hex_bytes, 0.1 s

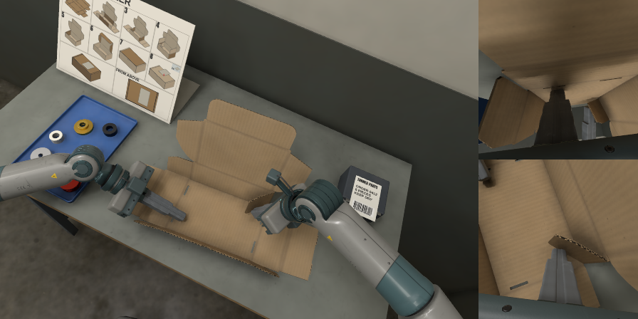R 157 769 281, -28 93 24, 73 4 68, 0. L -46 787 270, 82 50 -27, 31 0 95, 0. Camera 806, 12 86 49, 99 -14 0

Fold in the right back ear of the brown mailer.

7B58177DA82E7D376DFFF800800800800800800FFA
